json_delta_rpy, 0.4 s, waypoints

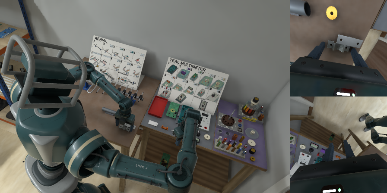R 461 -381 182, 0 0 -100, -92 39 0, 32. L 398 -38 22, 1 0 -100, 37 -93 0, 84. Base. Camera -141 -558 1056, 57 42 -71, 68 -73 11

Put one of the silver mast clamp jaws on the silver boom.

{"right": {"position": {"x": 0.1, "y": 0.1, "z": 0.3}}, "left": {"position": {"x": -0.1, "y": 0.2, "z": -7.7}}}
